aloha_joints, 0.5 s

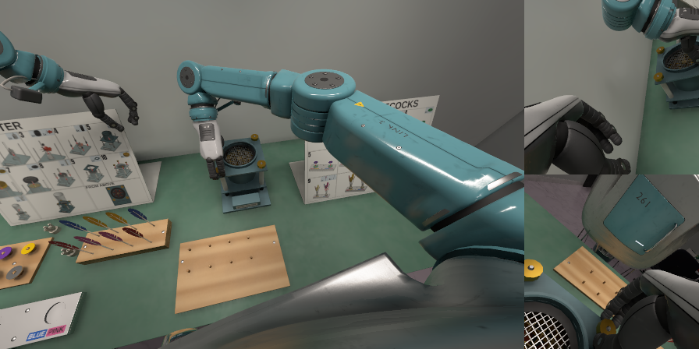R joints 96 -2 -94 44 122 -105 -119, 484 -15 154, 0 0 -100, -98 21 0, 17, tips 15 30 124, 21 61 125, 4 62 125. L joints 83 29 -45 68 77 -84 -25, 634 189 253, 0 0 -100, -59 80 0, 19, tips 15 -30 125, 21 -64 126, 4 -64 125. Torso joints 270. Base. Head -19 53. Camera 153 -24 536, 57 -20 -80, -33 -95 0
[1.452, 0.512, -0.782, 1.190, 1.338, -1.461, -0.429, 0.20, 0.015, -0.030, 0.125, 0.021, -0.064, 0.126, 0.004, -0.064, 0.125, 1.679, -0.033, -1.636, 0.775, 2.134, -1.824, -2.070, 0.18, 0.015, 0.030, 0.124, 0.021, 0.061, 0.125, 0.004, 0.062, 0.125, 0.270, 0.000, 0.000, 0.000, -0.331, 0.921]

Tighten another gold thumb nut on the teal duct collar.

[1.452, 0.511, -0.782, 1.188, 1.338, -1.461, -0.430, 0.20, 0.015, -0.030, 0.125, 0.021, -0.065, 0.126, 0.004, -0.064, 0.125, 1.659, 0.117, -1.585, 0.980, 2.155, -1.623, -1.727, 0.03, 0.016, 0.042, 0.121, 0.021, 0.052, 0.122, 0.004, 0.057, 0.123, 0.270, 0.000, 0.000, 0.000, -0.329, 0.921]
